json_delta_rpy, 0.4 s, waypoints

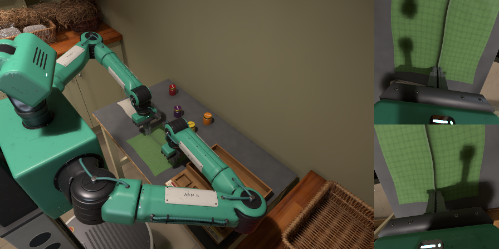R 428 -123 15, -1 10 -99, 100 -1 -1, 2. L 435 86 15, -1 -11 -99, -100 3 0, 2. Base. Camera 40 -624 863, 48 52 -71, 76 -65 3

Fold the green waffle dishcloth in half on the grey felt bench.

{"right": {"position": {"x": -9.2, "y": 0.2, "z": 26.0}, "rotation": {"roll": 0.1, "pitch": 1.2, "yaw": 0.0}, "grip": 0.01}, "left": {"position": {"x": -10.1, "y": 0.6, "z": 26.1}, "rotation": {"roll": 0.0, "pitch": 1.2, "yaw": 0.0}}}
